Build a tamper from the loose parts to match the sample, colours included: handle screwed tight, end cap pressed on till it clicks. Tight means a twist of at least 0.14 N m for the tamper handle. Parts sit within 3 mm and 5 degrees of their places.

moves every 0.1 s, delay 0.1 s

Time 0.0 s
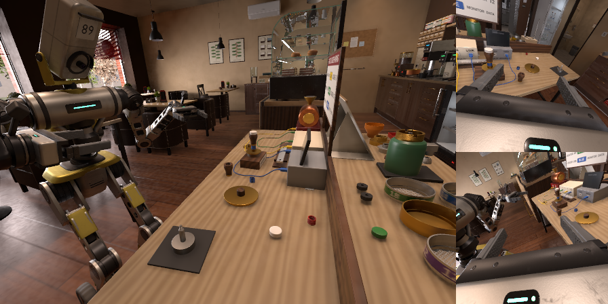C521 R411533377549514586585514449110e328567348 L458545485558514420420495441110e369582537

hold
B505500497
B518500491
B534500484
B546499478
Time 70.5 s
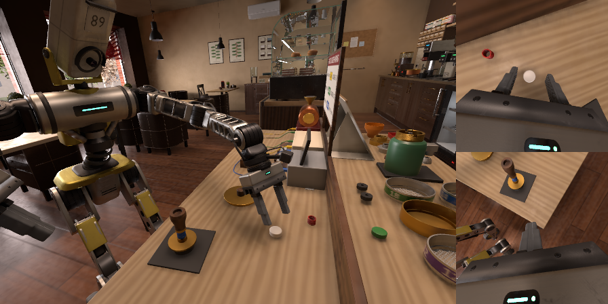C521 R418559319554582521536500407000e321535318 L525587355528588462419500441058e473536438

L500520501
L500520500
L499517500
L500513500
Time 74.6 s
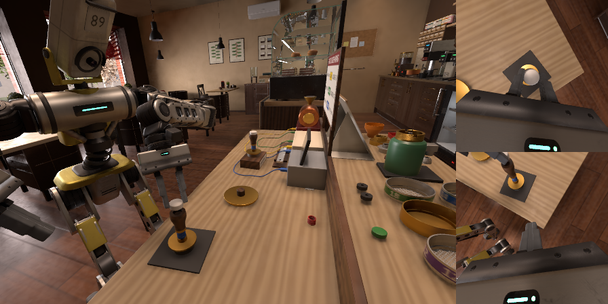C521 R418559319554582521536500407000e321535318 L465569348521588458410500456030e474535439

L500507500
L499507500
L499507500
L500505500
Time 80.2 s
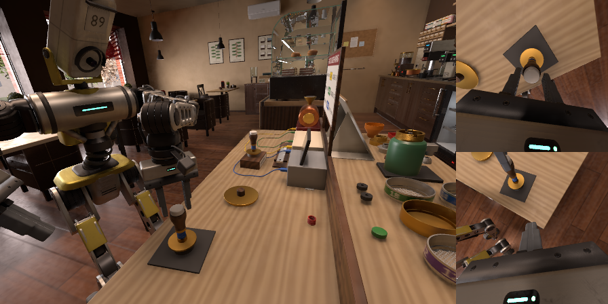C521 R419559319554582521536500407000e321535318 L465573349500600500410500456043e461527421

hold
L500500500500500500460
L500500500500500500460
L500500500500500500461
hold
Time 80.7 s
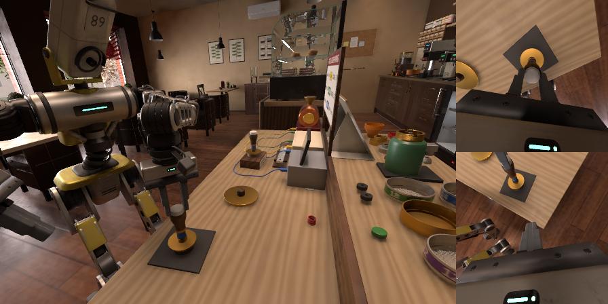C521 R419559319554582521536500407000e321535318 L465573349500600500410500456030e461527421

L500499500
L500497500
L500496500
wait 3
L500496500
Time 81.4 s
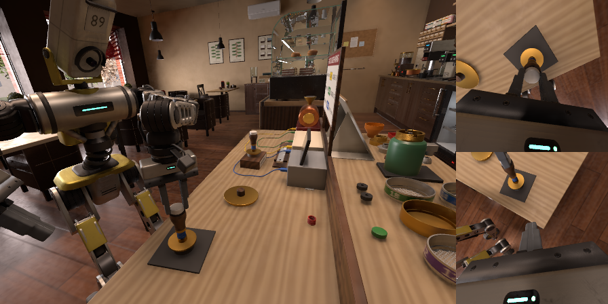C521 R419559319554582521536500407000e321535318 L465572349500600500410500456030e461527421

L500491500
L500490500
L500491500
L500495500
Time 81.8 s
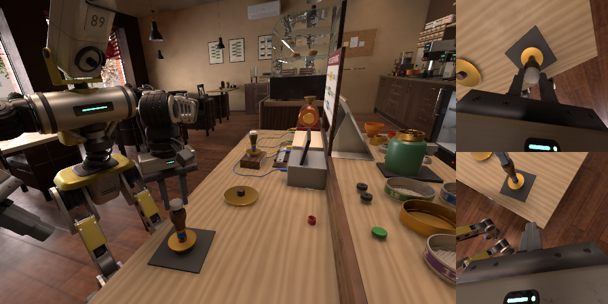C521 R419559319554582521536500407000e321535318 L465568349500600500410500456030e461525420

hold
L500500500
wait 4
L500505500
L500510500
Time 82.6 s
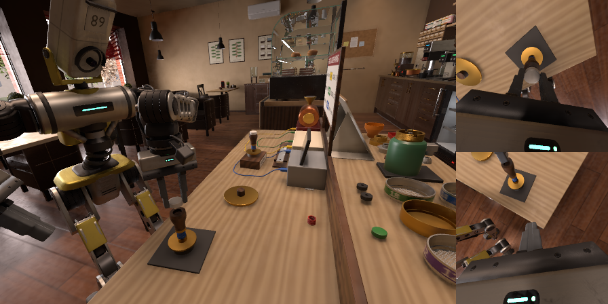C521 R418559319554582521536500407000e321535318 L465568349500600500410500456030e461525420

L500510500
L500508500
L500506500
L500505500
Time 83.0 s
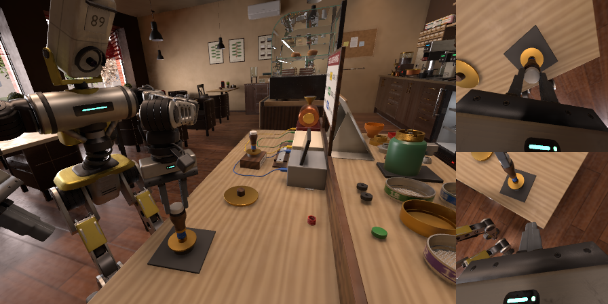C521 R419559319554582521536500407000e321535318 L465572349500600500410500456030e461527421

L500503500
hold
hold
L500501500500500500515
L500501500500500500510
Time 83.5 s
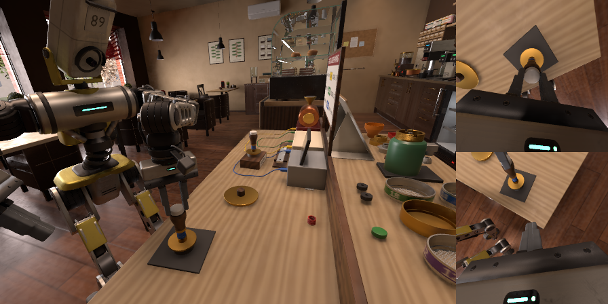C521 R418559319554582521536500407000e321535318 L465572349500600500410500456030e461527421

hold
hold
L500496500
L500490500
L500489500
